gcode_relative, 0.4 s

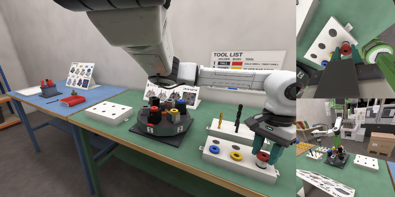R 432 -418 78, 0 0 -100, -98 -17 0, 35. Base. Camera 188 6 415, 91 -21 -36, -24 -97 -4

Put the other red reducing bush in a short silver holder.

G91 G1 X52.4 Y16.2 Z54.9 A0.0 B0.0 C0.0 S0.0
